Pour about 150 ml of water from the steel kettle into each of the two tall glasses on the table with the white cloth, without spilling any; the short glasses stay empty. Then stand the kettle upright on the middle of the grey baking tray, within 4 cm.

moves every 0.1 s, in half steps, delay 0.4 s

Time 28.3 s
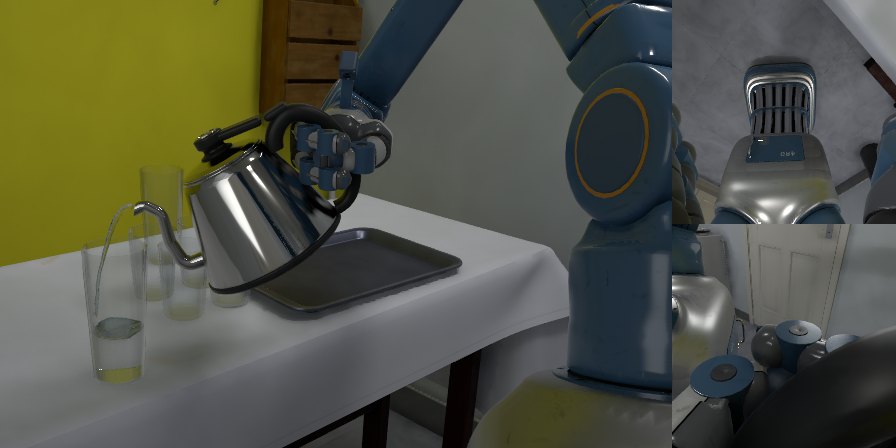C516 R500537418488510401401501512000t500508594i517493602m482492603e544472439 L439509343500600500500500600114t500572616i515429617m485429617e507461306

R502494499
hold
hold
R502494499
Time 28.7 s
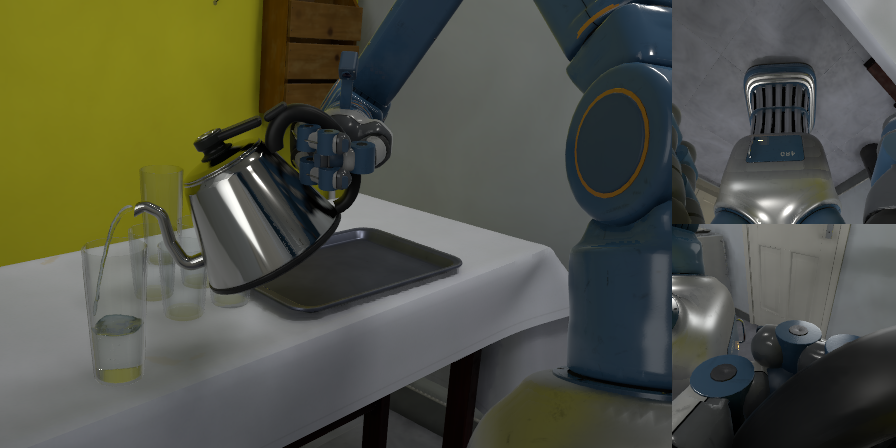C516 R500537418488510401401501512000t500508594i517493602m482492603e544472439 L439509343500600500500500600114t500572616i515429617m485429617e507461306

hold
hold
R502492499
hold
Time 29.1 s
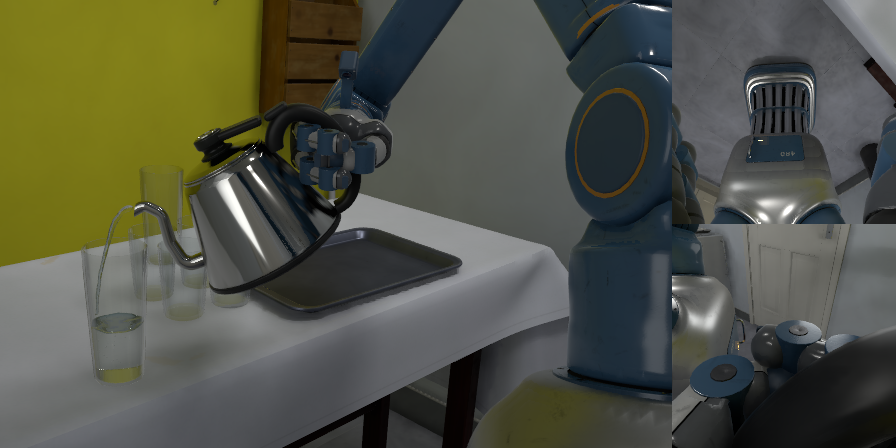C516 R500537418488510401401501512000t500508594i517493602m482492603e544472439 L439509343500600500500500600114t500572616i515429617m485429617e507461306

hold
R500494500503500505500
hold
hold
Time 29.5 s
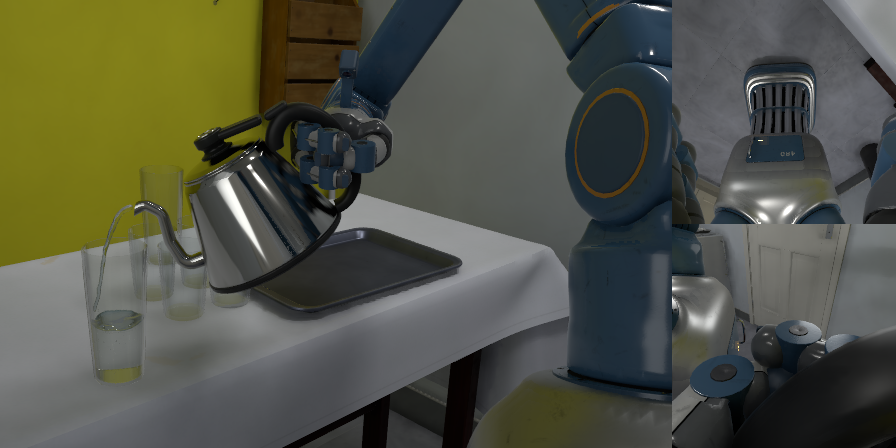C516 R500537417488510401401501512000t500508594i517493602m482492603e544472439 L439509343500600500500500600114t500572616i515429617m485429617e507461306

hold
R502494499
hold
hold
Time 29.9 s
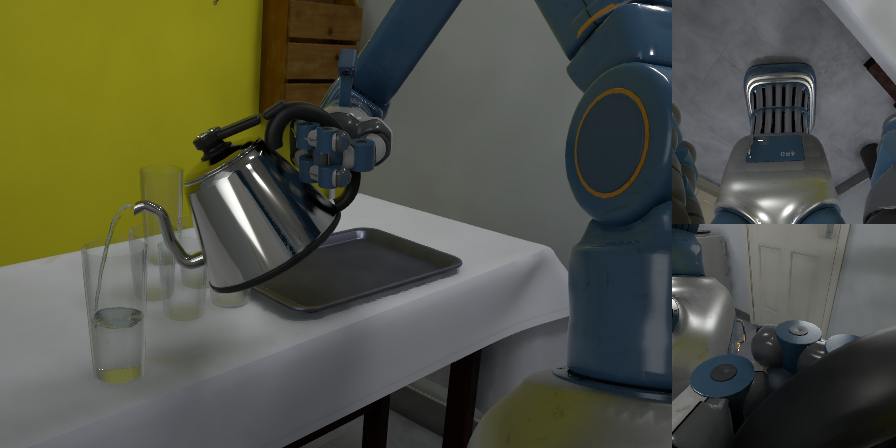C516 R500536417488510401401502512000t500508594i517493602m482492603e544472439 L439509343500600500500500600114t500572616i515429617m485429617e507461306

R502492499503500505500
hold
R503496500505500507500
R503500500504500509500
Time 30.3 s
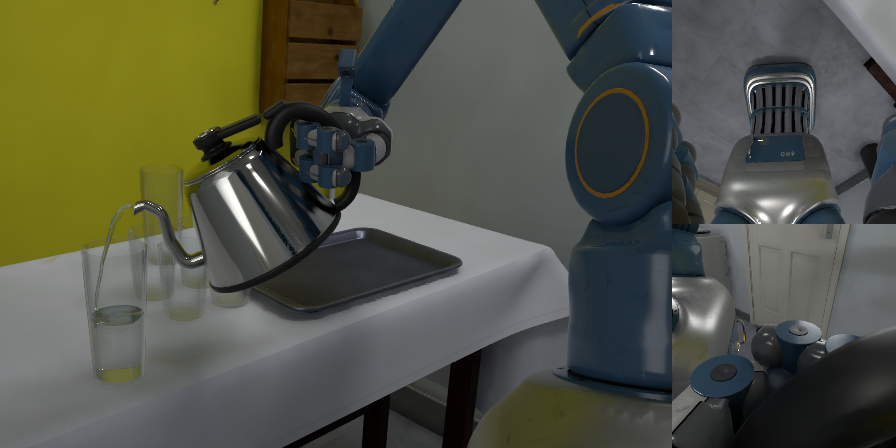C516 R500536417488510401401502512000t500508594i517493602m482492603e544472439 L439509343500600500500500600114t500572616i515429617m485429617e507461306

R504506499504500512500
R507512500501500516500
R510518500502500520500
R510524500502500523500
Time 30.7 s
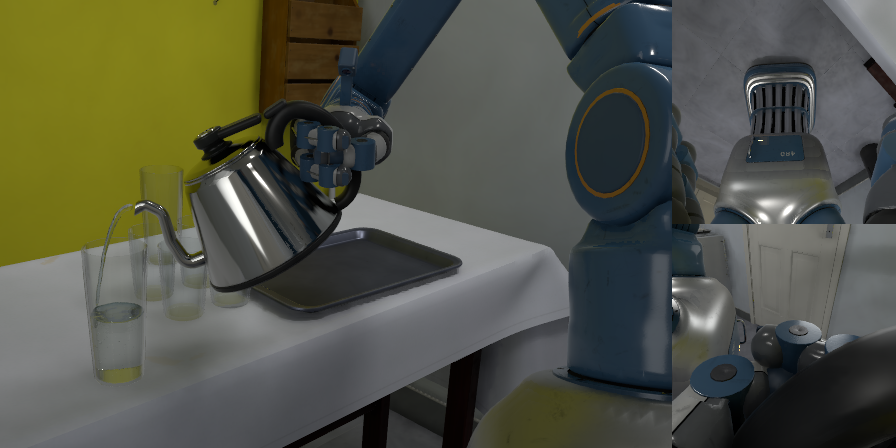C516 R500536417488511401401502512000t500508594i517493602m482492603e544471439 L439509343500600500500500600114t500572616i515429617m485429617e507461306

R510528500503500525500
R510530500501500526500
R507530500501500526500
R507530500503500525500
